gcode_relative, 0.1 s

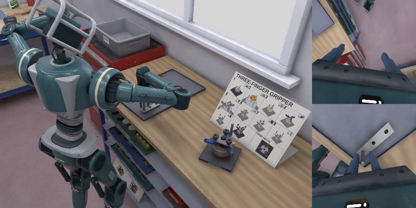R 349 -214 58, 0 0 -100, 57 -82 0, 30. L 330 249 297, 0 0 -100, -42 91 0, 110. Base. Camera -762 -862 1023, 71 37 -60, 45 -89 -1

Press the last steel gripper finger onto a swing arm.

T1 G91 G1 X-0.7 Y0.4 Z-0.6
